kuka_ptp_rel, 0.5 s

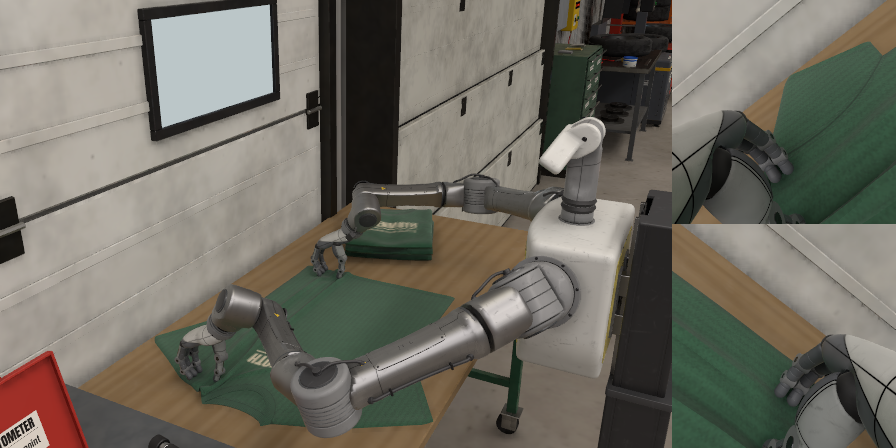R joints 61 54 -55 78 -124 61 -141, 750 -253 817, 0 0 -100, 100 1 0, 43, tips 14 21 134, 25 81 135, 6 80 135, -11 78 131. L joints 50 57 -52 95 45 -63 51, 748 324 817, 1 0 -100, -100 0 -1, 41, tips 14 -23 134, 24 -80 135, 6 -80 135, -11 -78 131. Torso joints 620. Base. Camera -131 1348 1697, 44 -82 -37, -88 -47 -1

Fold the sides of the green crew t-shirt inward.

R: PTP_REL {A1 0.04, A2 0.15, A3 0.04, A4 0.32, A5 -0.04, A6 0.12, A7 0.19}
R: GRIP(0.0)
R: SET_thumb({thumb_x 3.2, thumb_y 25.1, thumb_z -7.5})
R: SET_index({index_x -2.0, index_y -17.7, index_z -3.7})
R: SET_middle({middle_x 0.0, middle_y -13.1, middle_z -1.9})
R: SET_ring({ring_x 0.0, ring_y -6.4, ring_z -0.1})
L: PTP_REL {A1 -0.11, A2 0.12, A3 0.08, A4 0.28, A5 -0.12, A6 -0.04, A7 0.13}
L: GRIP(0.0)
L: SET_thumb({thumb_x 4.0, thumb_y -25.9, thumb_z -8.3})
L: SET_index({index_x -1.7, index_y 17.9, index_z -4.5})
L: SET_middle({middle_x 0.0, middle_y 12.5, middle_z -2.0})
L: SET_ring({ring_x 0.0, ring_y 6.1, ring_z 0.0})
